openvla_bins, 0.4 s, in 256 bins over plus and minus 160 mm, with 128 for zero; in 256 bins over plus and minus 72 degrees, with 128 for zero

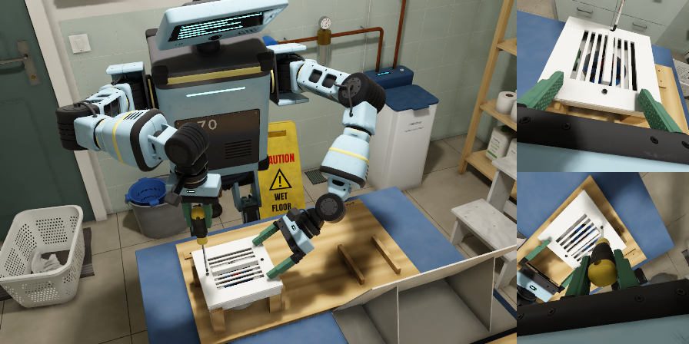R -134 112 1042, 4 80 59, -99 -4 12, 32. L 16 216 1164, -79 60 11, -30 -55 78, 109. Base. Camera 988, -3 -81 -59

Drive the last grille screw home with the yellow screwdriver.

129 128 128 129 162 153 0 128 128 128 128 128 128 254 128 128 128
